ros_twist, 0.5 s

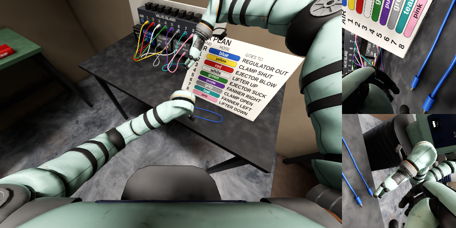R 564 -67 208, 23 38 -90, -94 32 -10, 14, tips 14 21 90, 14 58 92, 6 36 62. L 471 -3 61, 18 42 -89, -96 28 -5, 13, tips 15 -21 90, 14 -58 92, 5 -37 62. Base. Head 0 52. Camera 124 -1 520, 52 0 -85, 0 -100 0

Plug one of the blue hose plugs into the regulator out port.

right_twist: {linear: {x: 0.000, y: 0.000, z: 0.000}, angular: {x: 0.00, y: 0.00, z: 0.00}}
right_gripper: {position: 0.014}
right_thumb: {thumb_x: 0.000, thumb_y: 0.000, thumb_z: 0.000}
right_index: {index_x: 0.000, index_y: 0.000, index_z: 0.000}
right_middle: {middle_x: 0.000, middle_y: 0.000, middle_z: 0.000}
left_twist: {linear: {x: 0.001, y: 0.006, z: -0.090}, angular: {x: 0.04, y: 0.00, z: -0.03}}
left_gripper: {position: 0.014}
left_thumb: {thumb_x: 0.000, thumb_y: 0.000, thumb_z: 0.000}
left_index: {index_x: 0.000, index_y: 0.000, index_z: 0.000}
left_middle: {middle_x: 0.000, middle_y: 0.000, middle_z: 0.000}
cmd_vel: {linear: {x: 0.000, y: 0.000}, angular: {z: 0.000}}
head: {pan: 0.00, tilt: 0.00}
